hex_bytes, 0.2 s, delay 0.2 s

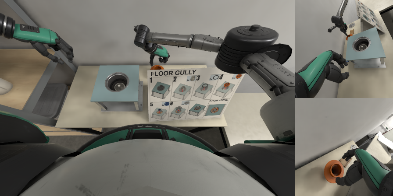R 66 448 458, 0 100 0, 91 0 42, 67, tips 15 6 124, 23 88 126, 6 88 125, -10 40 66, -22 39 59. L -341 298 319, 0 100 0, -87 0 -49, 18, tips 15 -30 125, 24 -63 125, 7 -63 126, -10 -40 66, -22 -39 59. Base. Head 0 62. Camera 572, 0 90 43, 100 0 0

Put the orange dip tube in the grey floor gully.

7F880A8328008008004C7800800800800800800800800800800800800800800800800800800800800800CF9800800800800800800800800800800800800800800800800800800800800
